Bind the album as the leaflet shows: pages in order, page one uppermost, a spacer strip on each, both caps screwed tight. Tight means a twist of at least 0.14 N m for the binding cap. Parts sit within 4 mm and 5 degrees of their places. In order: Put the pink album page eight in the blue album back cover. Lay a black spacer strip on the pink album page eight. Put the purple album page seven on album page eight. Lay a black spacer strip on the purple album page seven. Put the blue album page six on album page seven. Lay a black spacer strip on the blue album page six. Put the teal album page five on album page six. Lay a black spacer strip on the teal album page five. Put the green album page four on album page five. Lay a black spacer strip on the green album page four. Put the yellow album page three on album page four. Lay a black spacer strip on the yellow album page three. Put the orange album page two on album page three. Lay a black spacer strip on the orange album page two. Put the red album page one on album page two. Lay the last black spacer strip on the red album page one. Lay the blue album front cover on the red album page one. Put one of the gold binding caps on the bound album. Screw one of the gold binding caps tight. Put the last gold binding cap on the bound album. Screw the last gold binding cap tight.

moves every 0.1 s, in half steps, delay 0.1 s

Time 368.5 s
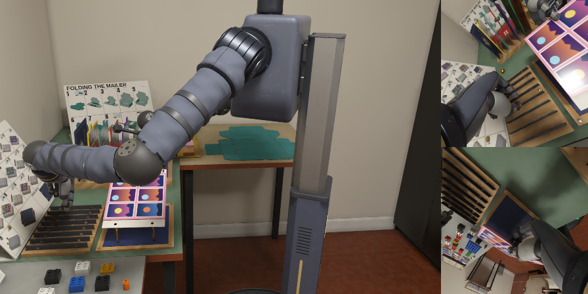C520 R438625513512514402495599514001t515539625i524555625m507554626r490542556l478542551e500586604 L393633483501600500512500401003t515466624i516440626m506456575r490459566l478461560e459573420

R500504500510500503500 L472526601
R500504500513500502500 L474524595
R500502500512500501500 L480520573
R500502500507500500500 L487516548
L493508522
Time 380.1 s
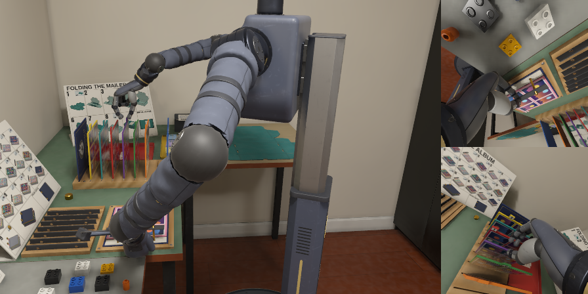C520 R412594580495600496400495496014t515532624i523561626m506561626r490540566l478539560e497535638 L443645468488513598489401512000t515461624i516447625m506455563r490458556l478459551e492556391

R493502520506488502500
hold
hold
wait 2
R501520498 L500502500497500500500
R501540498 L500504500493498500500
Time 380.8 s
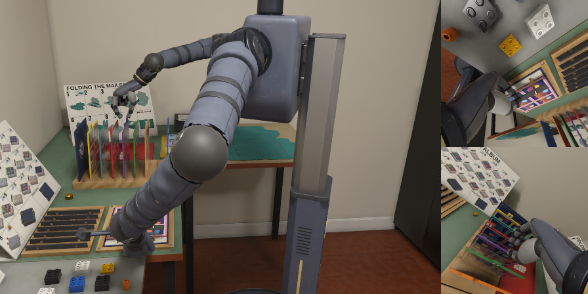C520 R410594584494600499401494488014t515532624i523561626m506561626r490540566l478539560e498534639 L443644468488513598489401511000t515461624i516447625m506455563r490458556l478459551e492556391

R501546498 L500504500491498498500
R500540500 L500504500491500498500
R502536501 L500506500491500498500
R503532500 L498506499491500498500
R501518498 L500506500491500498500
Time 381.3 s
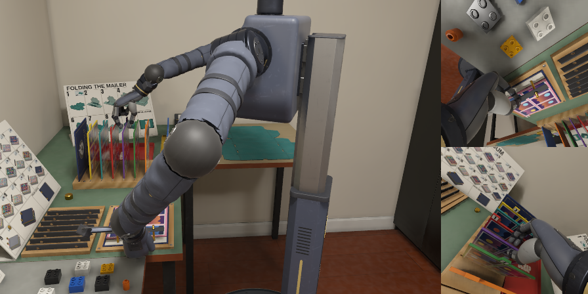C520 R411605584494600499401494488014t515532624i523561626m506561626r490540566l478539560e498540638 L443646468487520597488402519000t515461624i516447625m506455563r490458556l478459551e489553391

R500506500 L502506501490500500500
L499504502490500500500
L500504500490500497500
L500506500490500497500
L500506500491500498500
